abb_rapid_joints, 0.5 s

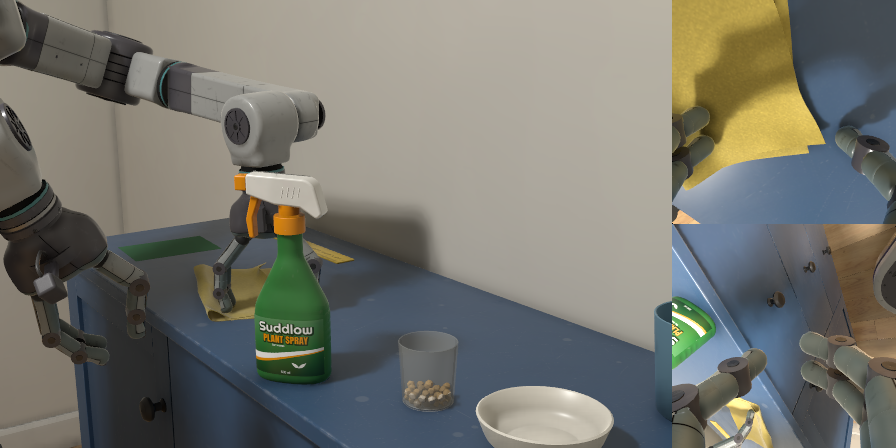R joints 83 35 -108 141 36 -68 -89, 358 48 877, 27 40 -87, -84 -34 -42, 24, tips 0 -21 145, 12 20 147, -12 20 146. L joints 31 75 -37 112 -110 81 36, 430 360 817, 4 0 -100, 100 8 4, 89, tips 0 47 146, 12 -60 145, -12 -59 145. Torso joints 236. Camera 762 -748 1191, -21 95 -23, 98 21 -2
T_ROB_R: MoveAbsJ [82.6,34.5,-108.1,141.1,35.8,-67.7,-88.9], vmax, fine, tool0;
T_ROB_R: g_MoveTo 23.8;
T_ROB_R: Set_thumb [0.0,-21.2,145.3];
T_ROB_R: Set_index [11.5,19.5,146.6];
T_ROB_R: Set_middle [-11.5,20.0,146.3];
T_ROB_L: MoveAbsJ [30.6,74.7,-37.0,112.4,-109.7,81.2,36.1], vmax, fine, tool0;
T_ROB_L: g_MoveTo 89.4;
T_ROB_L: Set_thumb [0.0,46.8,145.6];
T_ROB_L: Set_index [11.5,-60.2,144.5];
T_ROB_L: Set_middle [-11.5,-59.1,144.5];
Set_torso [236.1];

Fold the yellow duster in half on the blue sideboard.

T_ROB_R: MoveAbsJ [82.7,34.5,-108.1,141.0,36.0,-67.7,-88.9], vmax, fine, tool0;
T_ROB_R: g_MoveTo 23.7;
T_ROB_R: Set_thumb [0.0,-21.8,145.3];
T_ROB_R: Set_index [11.5,19.8,146.7];
T_ROB_R: Set_middle [-11.5,20.6,146.0];
T_ROB_L: MoveAbsJ [31.7,72.9,-37.1,110.5,-110.1,82.6,35.0], vmax, fine, tool0;
T_ROB_L: g_MoveTo 74.3;
T_ROB_L: Set_thumb [0.0,43.5,145.7];
T_ROB_L: Set_index [11.5,-40.7,146.9];
T_ROB_L: Set_middle [-11.5,-39.3,147.0];
